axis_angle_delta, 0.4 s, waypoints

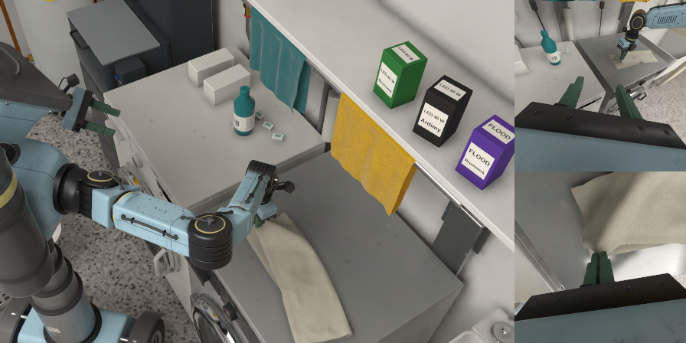R 198 -594 73, 0 1 -100, -74 -67 -1, 3. L 270 -170 298, 17 -88 -45, -99 -15 -7, 58. Camera -727 -746 1422, 63 11 -77, 21 -98 3

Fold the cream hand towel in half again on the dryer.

right position: -0.7 1.5 -3.2; rotation: -0.03 0.03 -1.00 1.5; gripper: 0.1
left position: 0.0 0.0 0.0
